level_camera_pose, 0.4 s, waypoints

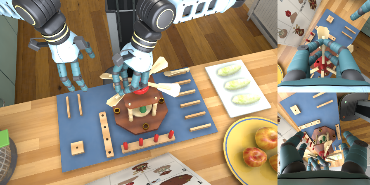R -165 495 366, 18 98 -1, 7 0 100, 99, tips 19 -58 131, 19 58 131, -19 58 131, -19 -58 131. L -41 506 314, -35 87 -34, -73 -2 69, 0, tips 19 5 131, 19 -6 132, -19 -11 130, -19 8 130. Base. Camera 738, 0 86 51, 100 0 0
R459624342518598499507500600099t500500500i500500500m500500500r500500500 L490626329465587466427498569000t500500500i500500500m500500500r500500500 B500500500

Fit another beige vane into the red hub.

R459624341518598499507500600099i500499500r500501500 L490627329466587465428500569000t500491496i500513493m500510496r500490495
